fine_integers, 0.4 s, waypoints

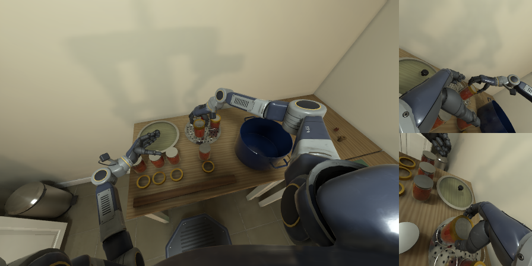R 611 -136 166, 1 0 -100, 50 86 1, 63, tips 15 9 124, 23 86 126, 6 87 126, -10 43 56, -22 42 51. L 480 89 235, 3 -100 -7, -100 -3 0, 96, tips 15 12 123, 21 -105 124, 4 -106 125, -13 -107 121, -28 -103 103. Base. Camera 108 -18 743, 60 -14 -79, -23 -97 0
61077,-13625,16645,8191,30287,78,6302,1541,857,12432,2329,8635,12570,563,8683,12569,-981,4307,5571,-2203,4201,5078,47993,8931,23528,12869,-12411,11981,9600,1543,1226,12302,2073,-10541,12431,351,-10588,12541,-1274,-10706,12130,-2757,-10296,10300,0,0,0

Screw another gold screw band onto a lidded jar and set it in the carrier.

61063,-13525,16205,8192,30277,70,4822,1633,4353,11736,2089,6838,12429,578,6914,12187,-990,4329,5559,-2172,4201,5075,47975,8945,23544,12861,-12408,11989,9600,1550,1230,12311,2066,-10553,12448,359,-10561,12485,-1280,-10703,12134,-2791,-10479,10247,9,-6,0
